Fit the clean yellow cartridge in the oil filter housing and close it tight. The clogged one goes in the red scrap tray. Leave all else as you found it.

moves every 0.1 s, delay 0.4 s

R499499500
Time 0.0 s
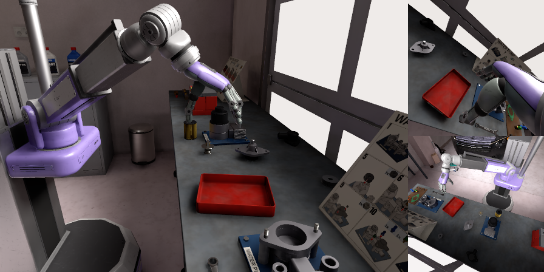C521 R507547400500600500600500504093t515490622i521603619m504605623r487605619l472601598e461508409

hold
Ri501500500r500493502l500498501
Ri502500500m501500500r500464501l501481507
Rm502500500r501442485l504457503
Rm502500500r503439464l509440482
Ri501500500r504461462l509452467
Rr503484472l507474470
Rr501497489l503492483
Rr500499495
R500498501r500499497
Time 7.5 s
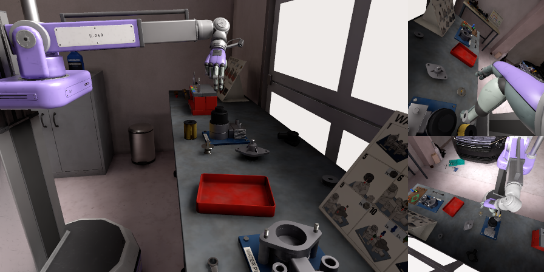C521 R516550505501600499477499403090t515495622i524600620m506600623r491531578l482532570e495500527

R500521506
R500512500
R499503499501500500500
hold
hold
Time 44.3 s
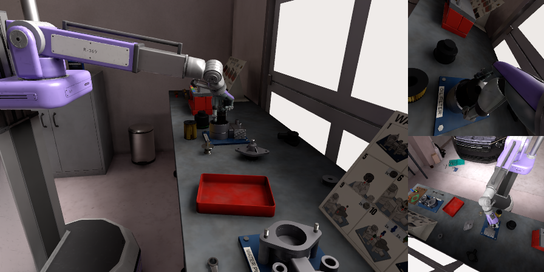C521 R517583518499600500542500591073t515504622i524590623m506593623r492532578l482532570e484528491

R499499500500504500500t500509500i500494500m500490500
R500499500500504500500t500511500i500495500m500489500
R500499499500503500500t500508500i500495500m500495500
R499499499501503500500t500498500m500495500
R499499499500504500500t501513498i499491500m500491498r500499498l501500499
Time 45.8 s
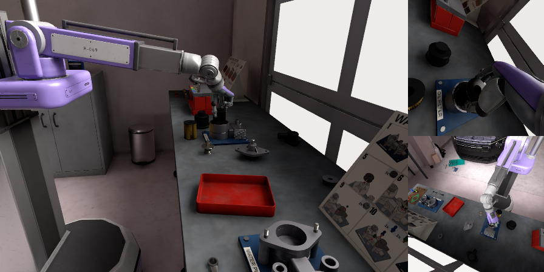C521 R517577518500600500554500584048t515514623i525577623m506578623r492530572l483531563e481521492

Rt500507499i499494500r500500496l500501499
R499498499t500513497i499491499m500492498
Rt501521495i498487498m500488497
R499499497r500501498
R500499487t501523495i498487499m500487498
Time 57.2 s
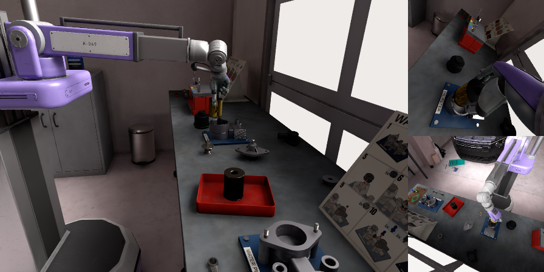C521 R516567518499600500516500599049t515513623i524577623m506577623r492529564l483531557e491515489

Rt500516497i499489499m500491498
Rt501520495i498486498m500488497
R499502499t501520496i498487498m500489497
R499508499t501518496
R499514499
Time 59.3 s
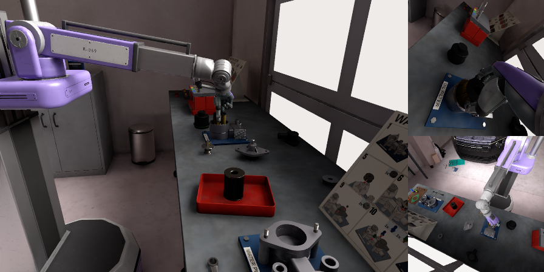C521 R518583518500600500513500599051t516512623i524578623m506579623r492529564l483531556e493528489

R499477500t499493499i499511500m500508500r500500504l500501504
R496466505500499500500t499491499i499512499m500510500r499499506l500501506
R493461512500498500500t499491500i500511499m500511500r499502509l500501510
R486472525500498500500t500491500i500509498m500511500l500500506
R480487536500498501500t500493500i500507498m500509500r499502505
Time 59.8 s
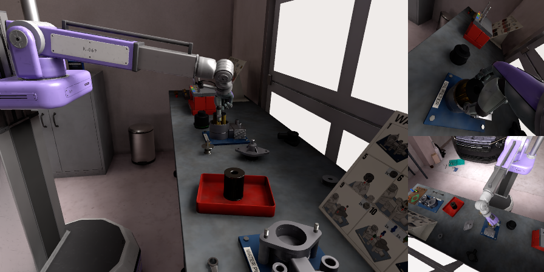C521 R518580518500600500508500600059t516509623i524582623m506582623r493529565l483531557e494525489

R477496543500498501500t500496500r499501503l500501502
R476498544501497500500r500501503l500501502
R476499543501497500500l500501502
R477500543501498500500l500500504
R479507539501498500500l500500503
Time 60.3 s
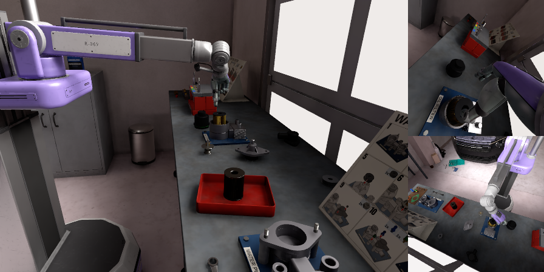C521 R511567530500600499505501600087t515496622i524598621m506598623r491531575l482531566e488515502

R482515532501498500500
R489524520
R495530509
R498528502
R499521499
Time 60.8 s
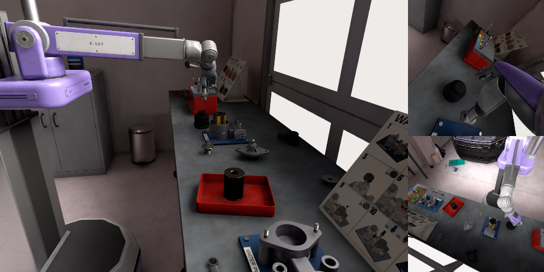C521 R500569552500600500500500600089t515495622i524599621m506600623r492532578l482532570e479518520

R499510498
hold
R499499499
hold
R499500499
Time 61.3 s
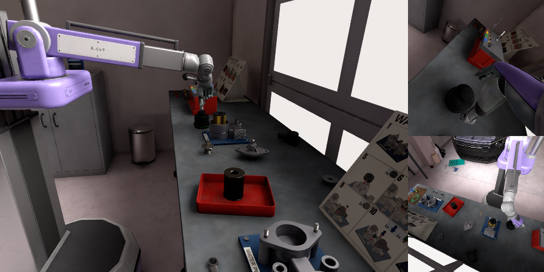C521 R498583557500600500500500600089t515495622i524599621m506600623r492532578l482532570e478528522

R499507499
R499515499
R500521499
R500522499
R499520499
R499516499
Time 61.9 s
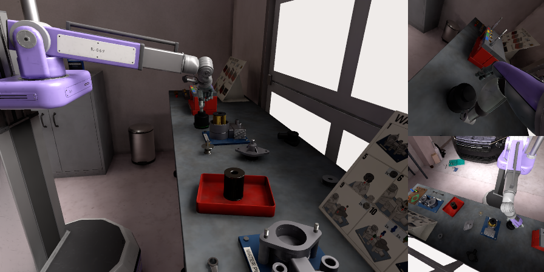C521 R498585557500600500500500600089t515495622i524599621m506600623r492532578l482532570e478531522

R499509499
hold
hold
hold
hold
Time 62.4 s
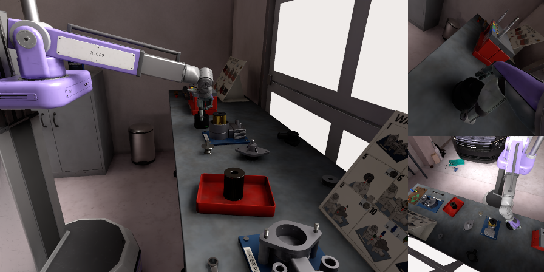C521 R498596557500600500500500600089t515495622i524599621m506600623r492532578l482532570e478539522

R500499499500498500500t500501500i500498501m500499500
R500499499500497500500t500504500i500495501m500496500
R499499499500497500500t500508500i500492502m500492500
R499498499500497500500t500510500i500491502m500490500
R499498499500496500500t500511500i500491501m500489500
R499499499500496500500t500510500m500495500
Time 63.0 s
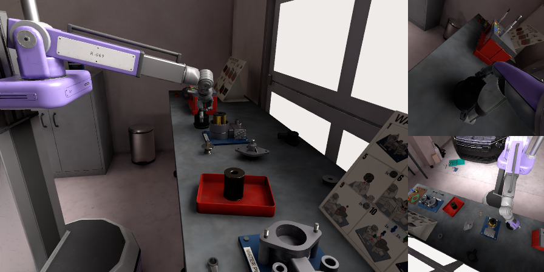C521 R498596557500600500498500600087t515496622i524597621m506598623r492532578l482532570e479539522

R499500499500496500500t500497500i500501500m500496500
R500499499500497500500t500507500i500495500m500495499
R500497499500497500500t501527497i499484501m500485498r500499496l501500498
R499494499500496500500t503547489i498474499m499477495l501499496
R499485499500495500500t504551485i498473498m499474493r500499496
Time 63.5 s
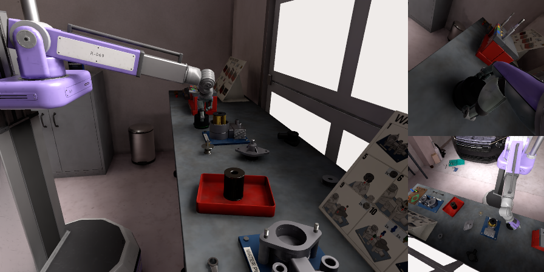C521 R498596557500600500491500600069t515504622i524589623m506588623r492532578l482532570e481539523

R499474500500493500500t505552483i498472496m499473492r500499496l501499496
R499462499500490500500i498473497m500473493r500499496l501500496
R499455499500488500500t505549485i498475497m500475494r500499496l501500496
R500452499501488500500t504543488i498478498m500478495r500499496l501500496
R500454499500488500500t503536491i498482499m500482496r500499496l501500496
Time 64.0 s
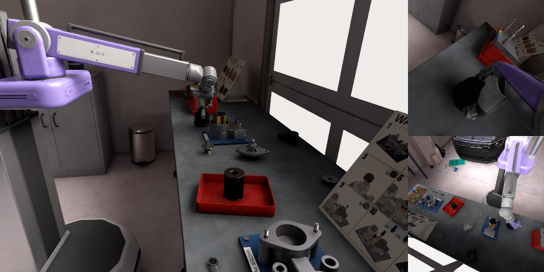C521 R498590557500600500482500598064t514506623i524584623m505584623r492530574l483531566e483534523

R500463499500491500500t502528495i498485500m501485498r500499496l501500496
R499473499500494501500t501522496i498488500m501488498r500499496l500500497
R499486499500497501500t501518497i498490500m501490499r500500496l500500498
R499495499t500516498m500490499r500500496
Rt501517498m500489499
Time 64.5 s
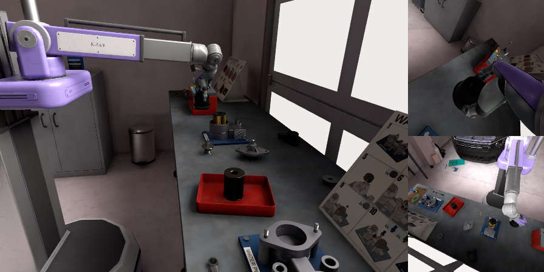C521 R498568557501600500463500593064t515506623i524586623m506586623r492529568l484531559e487515525

Rt501522497i499487500m500487498r500500497
R500499497500499500500t501528495i498485500m500485497
R505498488500496500500t501529495
R511497477500493500500t501530495i498484500m500484497
R517496465501489500500
R521496456500486500500t502532494
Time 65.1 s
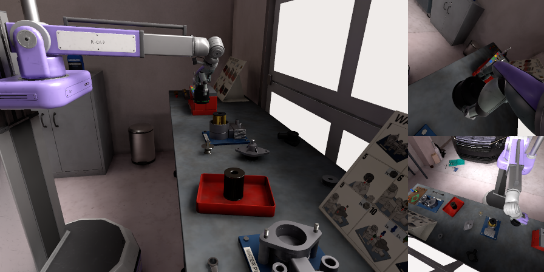C521 R498564557500600500460500592065t515505623i524586623m506586623r492528564l483531556e488513526

R523497452500484500500t502533494i498483499m500483497
R523498452500484500500
R523500453499485500500
R521500455499485500500t502532494
R517500465499488500500t501530495i499485500m501485498
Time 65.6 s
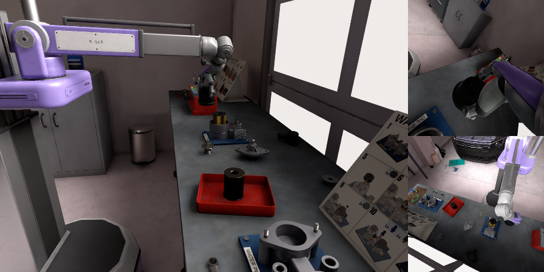C521 R506563541500600500444500583065t515506623i524585623m506585623r492528564l483531556e501512513

R511500476499492500500t501528495
R505500487499496500500t501527496i499486500m500486498
hold
Rt502528495m500485497
Rt502529495i498484500m500484497
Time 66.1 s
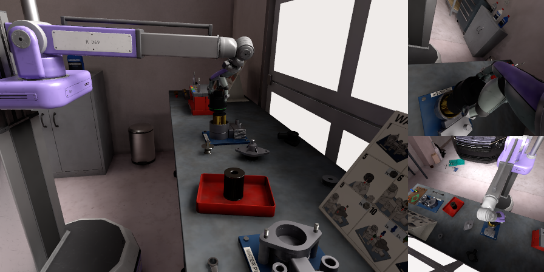C521 R517564519500600501425499567065t515506623i524585623m506586623r492528564l483531556e515512501

R499499500
R499504499
R499509498500499500500t502530494
R499511499500497500500t502532494i498483499m500483497
R499511500500495500500
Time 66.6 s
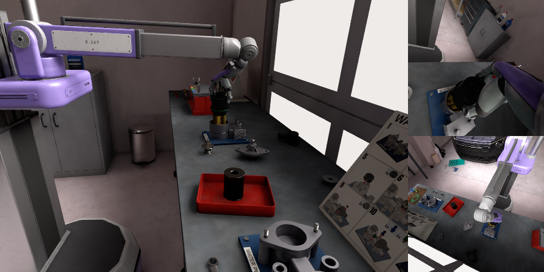C521 R517564517500600500424500565065t515506623i524586623m506586623r492528564l483531556e516513500

R498511500500493500500
R498510499500492500500t502531494
R498510499500492499500t502529495i498484500m500484498
R499510499500492499500t502527496i498485500m500485498
R499509500500494500500t502526496i498486500m500486498
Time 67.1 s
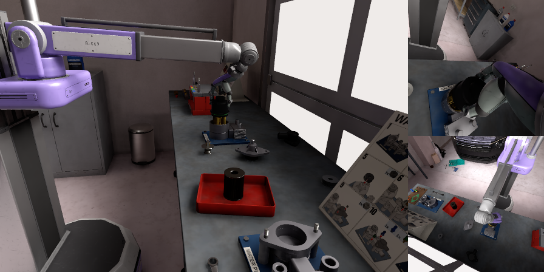C521 R517570517499600500421500561064t515506623i524585623m506586623r492528564l483531556e517518502

R499507500500496500500t502527496i498485500
R499506499500497500500t502528495m501485497
R499505499
R499502500500504500500t502530494i498484499m500484497
R499500500500510500500
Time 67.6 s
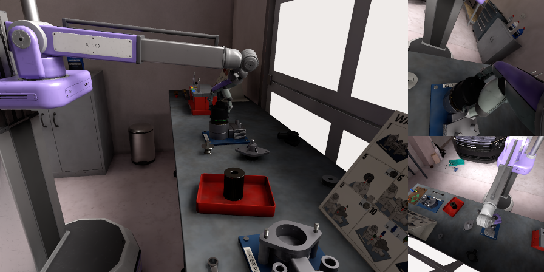C521 R517576518500600500413500550065t515506623i524586623m506586623r492528564l483531556e518523505

R499500499501518500500t502532494i498482499m500482497
R499499499501526500500t501531494m500483497
R499500499500539500500t501529495i498484500m500484497
R499500500500549500500t502527495
R499500499501554500500i497485500m500485498
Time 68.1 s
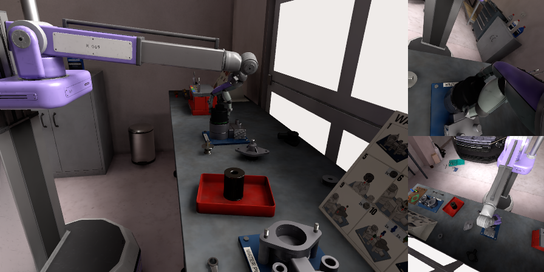C521 R517578518500600499417500556064t516506623i524586623m506586623r492528564l483531556e517524502

R500500499501555499500t502526496
R499500499501554499500t502527496
R499500500500554499500t501528495i498484500m501484497
R499500499500555499500
R499500499500555499500
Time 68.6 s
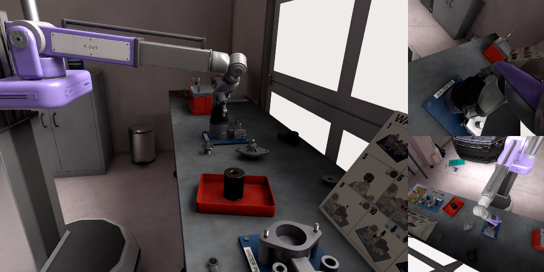C521 R517578518499600499494501600065t515506623i523586623m506586623r492528564l483531556e498524490

R499500499500555499500t503529495i498482500m500483497
R499500499499555499500t503531494m500482497
R499500499499553499500i498481499
R499500499499550499500t504533493i498480499m500480496
R499500499499552499500t504534493
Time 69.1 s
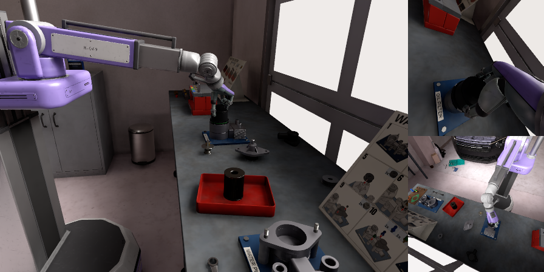C521 R518578518499600500574501567065t514507623i524586623m507586623r492528564l483531556e473523496

R498500499499554499500t504533493m500481496
R499500499498555499500t503532493i497481499
R499500500498554500500t503530494m500482497
R499500500499555500500
R499500499499556500500t503529495i498482500
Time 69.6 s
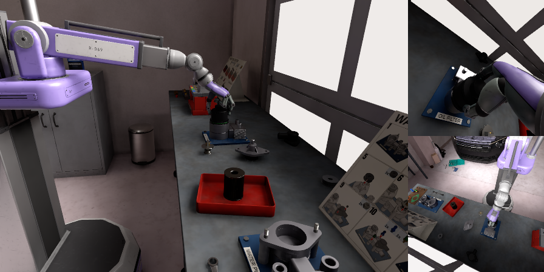C521 R518578517499600501597501477064t515507623i524586623m507586623r492528564l483531556e466523516

R499500499499555501500t503528495i498483500m500483497
R499500500499554501500t502527495m500484497
R499500500499555501500
R499500500499554501500t502528494i498482499m500483497
R499500500500546501500
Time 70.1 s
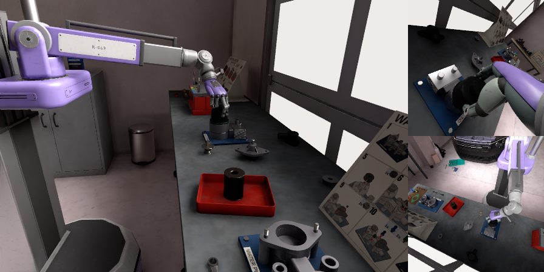C521 R517578517501600501533501406065t516507623i524586623m507586623r492528564l483531556e483524534

R499500499500536501500
R499500499500522502500
Rt501526496i498483500m500484498
Rt501525496i498484500
Rt500524496m500485498
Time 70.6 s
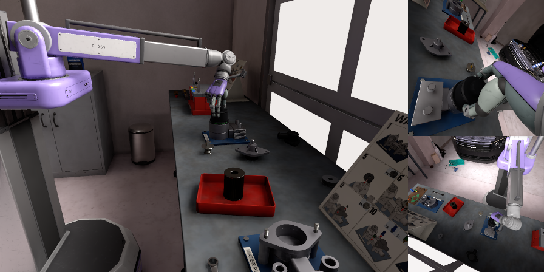C521 R517578517501600500446501416064t516507623i524586623m507586623r492528564l483531556e506524535

Rt500521497i498487500m500487498
R499500499500499500500t500509499i499495500m500495499r500500499
R499500499500497500500t501500500i500501500m500501500r500500501
R500500500500496500500t500499500r499500500
R500500499500495500500i500501500m500501500r500500499
R499499499500490500500t499499500m500501500r500500499
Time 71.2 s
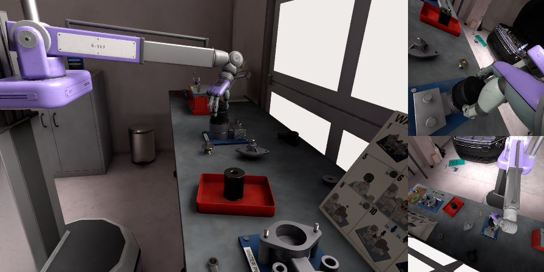C521 R517578517500600500436500424065t516506623i524587623m506586623r492528564l483531556e508524533

R499499499500483500500t500498500i500501500m500502500
R500499499500469500500t499495500i500506499m500505500r500500502l500500502
R500499499500454500500t499494500i500509499m500508500r499500503l499500505
R499499499499446500500r499502509l499501510
R499499499499444499500i500502500l500500506
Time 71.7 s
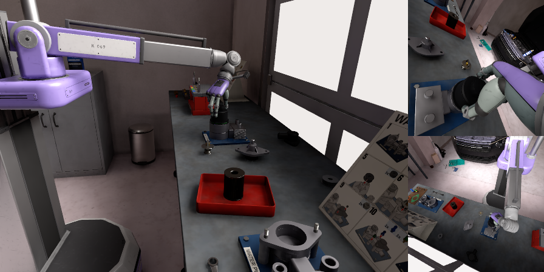C521 R517578517500600500449500414071t516503623i524590622m506589623r493528565l483531557e504524535

R499499499500443499500t499500499r500501504
R499498499501443499500r500501503l500500505
R499498499501444499500r500501503
R499498499500445499500
R499499499501445499500r500501502l500501502
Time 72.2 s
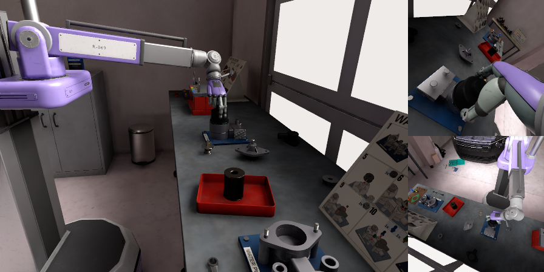C521 R518579517499600500539500408084t515498622i524597621m506597623r492530574l482531564e480524533

R499499499501446499500l500501502
R499498499501447499500
R499498499502449499500
R500499498502447499500
R500499498502445500500
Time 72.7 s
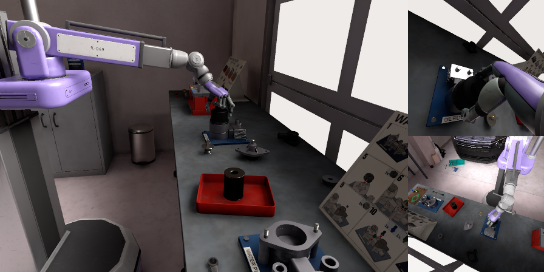C521 R517579518498600499599501485083t515499622i524596621m506597623r492531578l482532569e466524513

R500498499502444500500
R500498500502444500500
R500498499502444501500
R500498499501444501500
R499498499501443501500
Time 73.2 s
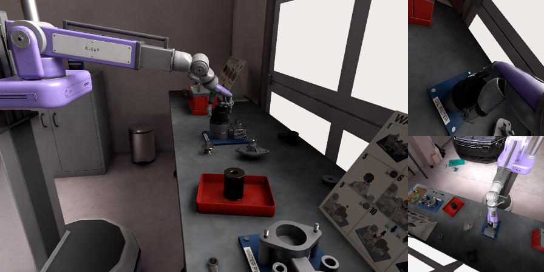C521 R517578518500600498568501574083t515499622i524596621m506597623r492532578l482532570e476524494

R499499499501444502500
R499499499500443502500
R500498499500444501500
R500498499500450502500
R499498499500460502500
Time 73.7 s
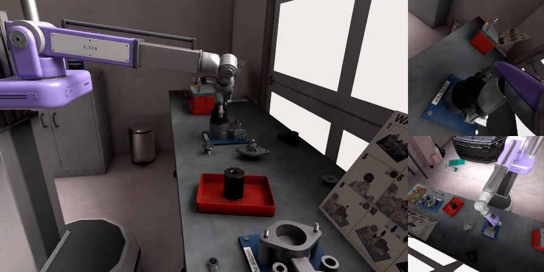C521 R517578518501600500473501596083t515499622i524596621m506597623r492532578l482532570e503525492

R499498500500474501500
R499498499499489501500
hold
hold
hold
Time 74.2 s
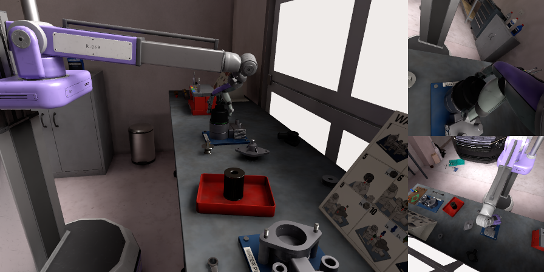C521 R517578518501600501412500548083t515499622i524596621m506597623r492532578l482532570e518525505

Rt500503501i500497501m500497500
Rt500507500i500493501m500494499
Rt500510500i500491501m500491499
Rt500510500i500491501m500490500
Rt501511500i499495501m500494500r500499498l501500499
Rt502530496i499487501m500487499r500499496l501500497
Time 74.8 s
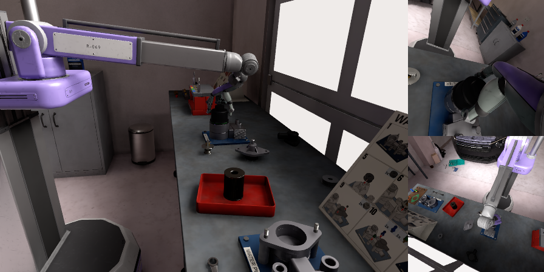C521 R517578517500600500411500546078t515501622i524593622m506594623r492532578l482532570e519525506

Rt504547488i498477500m500478496l502499496
Rt504550485i498474499m500476495r500499496l502499496
R498499500501506500500t505551483i498472498m499474494r500499496l502499496
R498500500501517500500t505549484i498473498m499475494r500499496l501499496
R498500500500532500500t505546486i498476499m499477495r500499496l501499496
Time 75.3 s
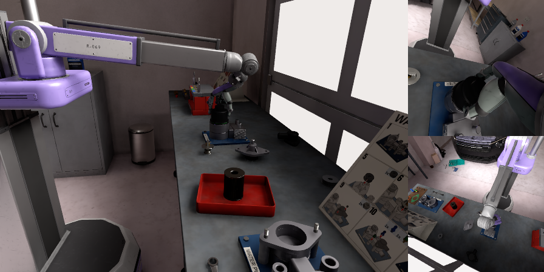C521 R517578517500600500411500546065t515507622i524587623m506586623r492531575l483531567e519525505

R499500500500546500500t504540489i498481499m500481496r500499496l501500497
R499500500501553500500t503534492i498484500m500485497r500499496l501500497
R499500500501557499500t502528494i498487500m500488498r500499496l500500498
R499500500501557499500t502523496i498489500m500490498r500499496l500500498
R499500500501557499500t502519497i498491501m500491499r500500496l500501499
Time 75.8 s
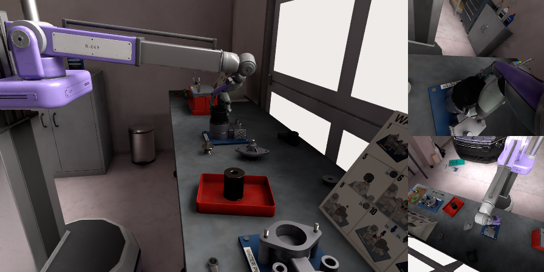C521 R517578518500600499438501578064t515507623i525586623m506586623r492529570l484530561e513524497

R499500500501557499500t501517498i498491501m501492500l500501499
R499500500501557499500t501516498r499500497l500501499
R499500500500556499500t502522497i499487501m500489499r499500497
R499501499500557499500t504535493i499482500m500484497l501500501
R499501499500555499500t505541490i498478500m500480496
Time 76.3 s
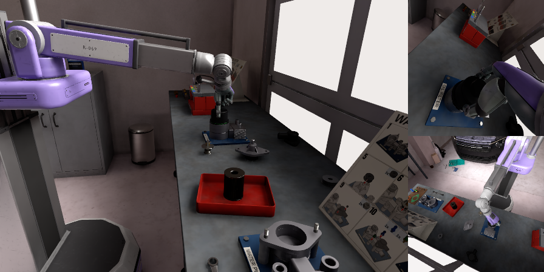C521 R517578517499600499535501593066t515507623i524589623m506587623r492529566l483530557e487524490

R499500499499554499500t505542489i498477499m500480496l501500501
R499500500499553499500t505540490i497479499
R499501500499553499500t505538491m500481497
R499500499499554500500t505535492i498482500m500483497
R499500499499556500500t504531493i498484500m500484497
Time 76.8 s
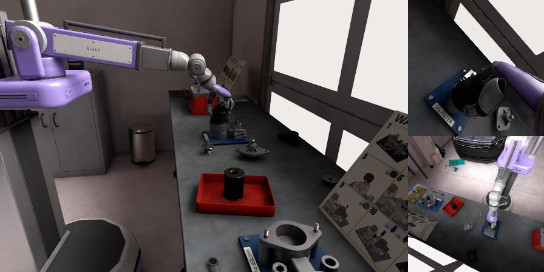C521 R518578517499600501598501520064t514507622i524587623m506586623r492529564l483531557e467524504

R500500499498556500500t503527495i498486501m500486498
R500500499498557500500t502524496i498486501m500487498
R500500499499557500500t501522496m501488498
R500500499499556500500t501524496i499484500m501487498
R499500499499557501500t501530494i498481500m500484497
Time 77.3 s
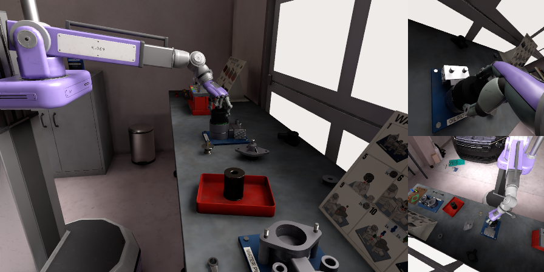C521 R517578517500600501571501429065t516508623i524588623m506587623r492529564l483531556e472524526

R499500499500557501500t501532493
R499500499500553501500t501531494i498483500
R499500499500543501500t501530494i498484500m500485498
R499500499500531501500t501529495m500486498
R499500499500516501500t501528495i498485500
